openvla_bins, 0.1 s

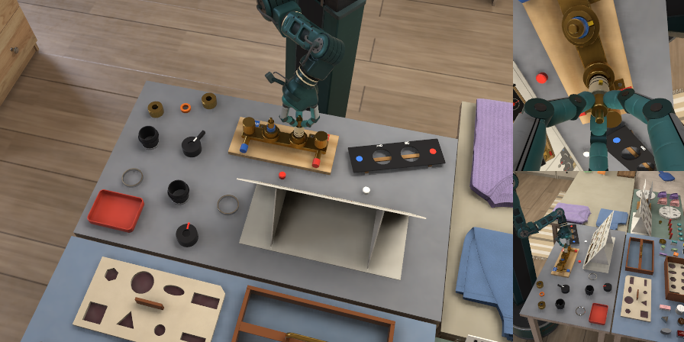R 115 -138 1483, 4 52 85, 89 -40 21, 13, tips 0 -13 152, 13 8 152, -13 8 152. Base. Camera 1321, -3 -52 -85

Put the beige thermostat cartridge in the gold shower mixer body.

128 129 130 128 128 128 1 128 128 128 128 128 128 128 128 128 128 128 128
